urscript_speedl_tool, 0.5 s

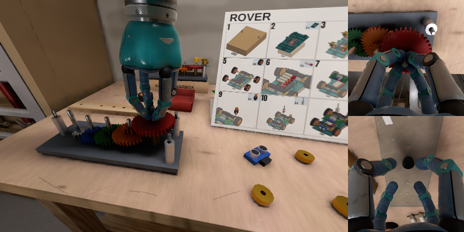R 711 131 277, 0 100 0, 97 0 24, 40, tips 0 -27 123, 27 0 123, 0 26 124, -27 0 124. L -35 107 192, -7 100 3, 83 4 56, 2, tips 0 7 123, 9 0 124, 0 -8 124, -7 0 123. Base. Head -5 31. Camera 200, 0 52 86, 100 0 0

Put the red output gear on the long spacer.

speedl(in_tool([0.000, 0.000, 0.000, 0.00, 0.00, 0.00]), a=5) # right
rq_move(175) # right
set_thumb([0.000, 0.000, 0.000]) # right
set_index([0.000, 0.000, 0.000]) # right
set_middle([0.000, 0.000, 0.000]) # right
set_ring([0.000, 0.000, 0.000]) # right
speedl(in_tool([-0.001, 0.000, 0.007, 0.00, 0.00, 0.00]), a=5) # left
rq_move(255) # left
set_thumb([0.000, 0.000, 0.000]) # left
set_index([0.000, 0.000, 0.000]) # left
set_middle([0.000, 0.000, 0.000]) # left
set_ring([0.000, 0.000, 0.000]) # left
set_base([0.000, 0.000, 0.000])
set_head([0.00, 0.00])
